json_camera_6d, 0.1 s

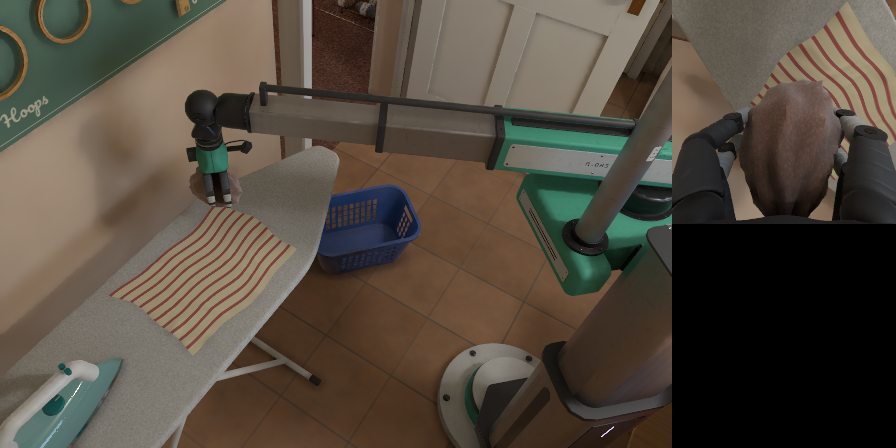R -283 -88 1359, -4 61 79, 22 77 -59, 78, tips 18 -43 148, 18 51 149, -18 41 148, -18 -58 149. Camera 2054, 3 -61 -79
{"arm": {"position": [-0.283, -0.088, 1.359], "rotation": [0.976, -0.150, 0.161, 0.217, 0.774, -0.595], "gripper": 0.078, "thumb": [0.018, -0.043, 0.148], "index": [0.018, 0.051, 0.149], "middle": [-0.018, 0.041, 0.148], "ring": [-0.018, -0.058, 0.149]}}

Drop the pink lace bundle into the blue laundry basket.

{"arm": {"position": [-0.273, -0.118, 1.383], "rotation": [0.991, -0.085, 0.104, 0.131, 0.788, -0.601], "gripper": 0.062, "thumb": [0.018, -0.037, 0.148], "index": [0.019, 0.034, 0.149], "middle": [-0.018, 0.033, 0.147], "ring": [-0.018, -0.040, 0.150]}}
